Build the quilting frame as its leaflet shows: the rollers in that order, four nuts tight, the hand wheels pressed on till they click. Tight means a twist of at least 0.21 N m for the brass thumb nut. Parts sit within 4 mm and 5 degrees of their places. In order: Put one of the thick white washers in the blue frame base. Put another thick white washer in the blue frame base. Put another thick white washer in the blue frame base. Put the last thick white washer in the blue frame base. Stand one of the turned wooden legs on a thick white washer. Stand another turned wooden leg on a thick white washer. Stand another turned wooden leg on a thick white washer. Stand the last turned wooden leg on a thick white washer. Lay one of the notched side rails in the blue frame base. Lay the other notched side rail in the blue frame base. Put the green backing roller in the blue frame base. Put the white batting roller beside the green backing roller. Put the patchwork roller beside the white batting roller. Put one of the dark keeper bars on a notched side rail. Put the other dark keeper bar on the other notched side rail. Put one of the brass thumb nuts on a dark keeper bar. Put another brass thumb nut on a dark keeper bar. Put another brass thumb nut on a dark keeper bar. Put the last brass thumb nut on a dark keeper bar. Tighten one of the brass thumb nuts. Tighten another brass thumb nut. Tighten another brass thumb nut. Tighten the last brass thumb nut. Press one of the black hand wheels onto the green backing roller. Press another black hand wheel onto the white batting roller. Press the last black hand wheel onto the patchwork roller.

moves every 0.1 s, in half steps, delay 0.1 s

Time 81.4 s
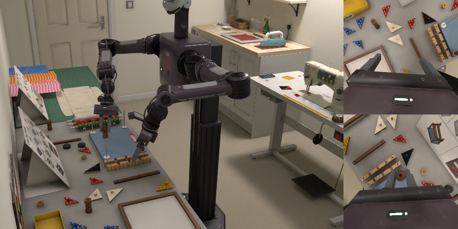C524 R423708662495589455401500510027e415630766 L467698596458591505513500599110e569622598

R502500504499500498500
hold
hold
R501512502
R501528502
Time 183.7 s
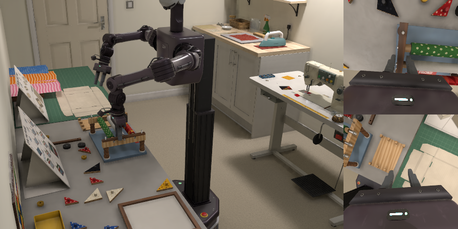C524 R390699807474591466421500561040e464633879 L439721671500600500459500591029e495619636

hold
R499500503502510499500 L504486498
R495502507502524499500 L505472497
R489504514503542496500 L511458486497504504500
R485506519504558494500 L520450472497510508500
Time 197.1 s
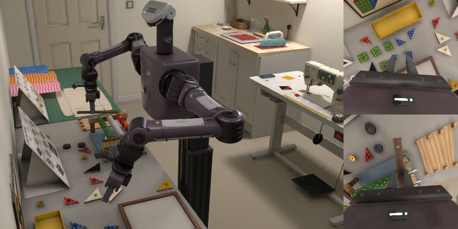C524 R398711729500600500479500598017e458618766 L448699520458591505512500599029e550629522

R560500526498474501500
R552500524500490500500
R537500517500496500500
R523500511499498498500
R512498507
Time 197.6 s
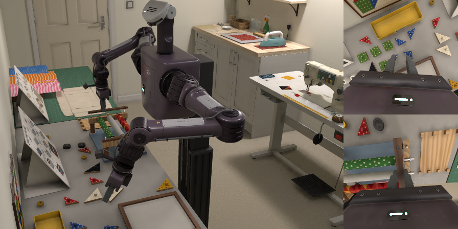C524 R411711734500600500460500592017e471612766 L448699520458591505512500599029e550629522

hold
hold
R503500501
hold
R501500502
R495500512501498502500
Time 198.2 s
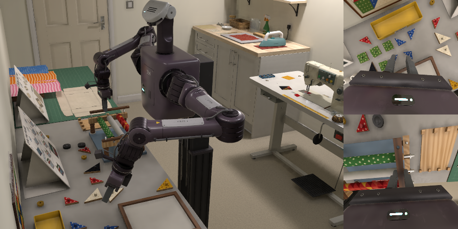C524 R412711735500600500460501592017e471612766 L448699520458591505512500599029e550629522

R487504520
R485508523
R486510520500498500500
R493508512
R499506503
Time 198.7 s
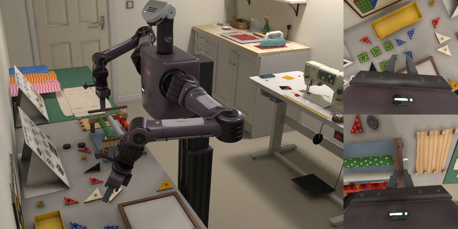C524 R408713740500600500458500591017e469612766 L448699520458591505512500599029e550629522

R503506501
R504508500
R502508499
R500506500
R500506500
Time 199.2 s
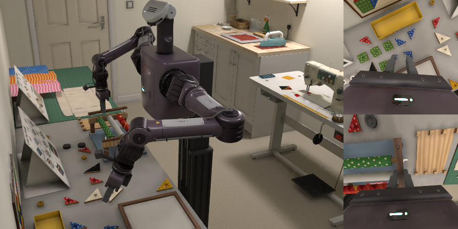C524 R408715740501600500458500591017e468612766 L448699520458591505512500599029e550629522

R500506500
hold
hold
hold
R502504499
R502510499
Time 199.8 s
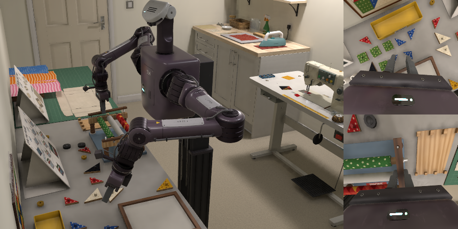C524 R408716740500600500458500591017e467612766 L448699520458591505512500599029e550629522

R502512499
R499510498
R500510500e498508501
R501510502
R500510500
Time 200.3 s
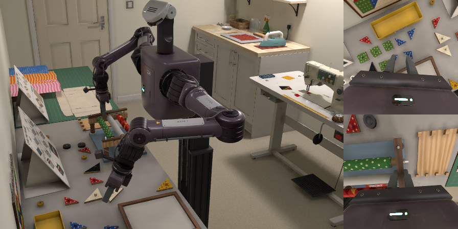C524 R408719739499600500458500591017e467613766 L448699520458591505512500599029e550629522

R502510499
R502508499
R500508500
R500508500
R500508500500500500500
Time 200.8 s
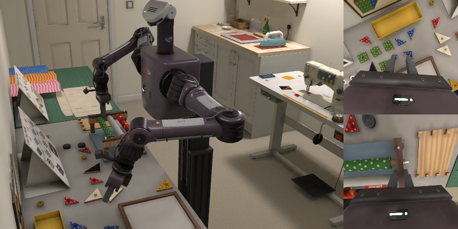C524 R408720739499600500459500591017e466613766 L448699520458591505512500599029e550629522

hold
hold
hold
R499510503
hold
R499500503
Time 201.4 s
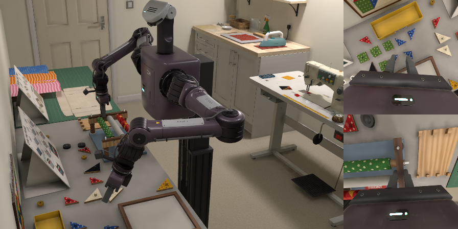C524 R408721739500600500459500591017e465614766 L448699520458591505512500599029e550629522

R501498502
R502498499
R504500498
R503500496
hold
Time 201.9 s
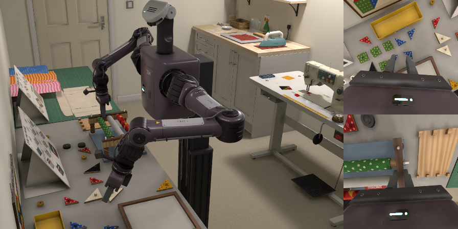C524 R408721739500600500459499591017e466614766 L448699520458591505512500599029e550629522

hold
hold
R503500501
hold
hold
hold
R503502501500498500514
R503502501500498500512
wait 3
